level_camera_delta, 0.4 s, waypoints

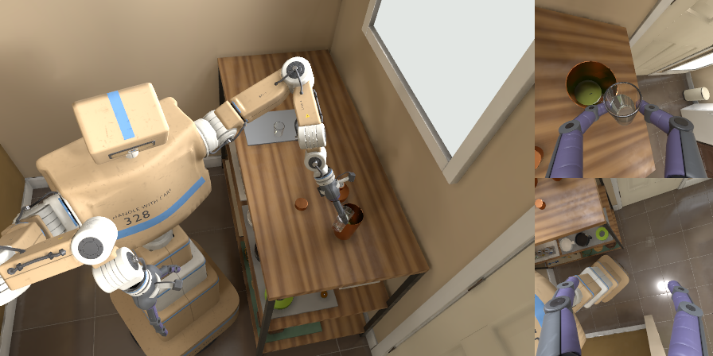R -167 966 334, 29 95 10, -8 13 -99, 126, tips 0 -74 146, 0 74 147. L 324 1129 679, 49 78 -39, 3 -46 -89, 35, tips 0 26 145, 0 -26 146. Base. Camera 2182, 6 81 59, 100 -7 0

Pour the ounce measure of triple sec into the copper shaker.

R500500500500500500500 L508501499475485521485t500484495i500524491 B500500500
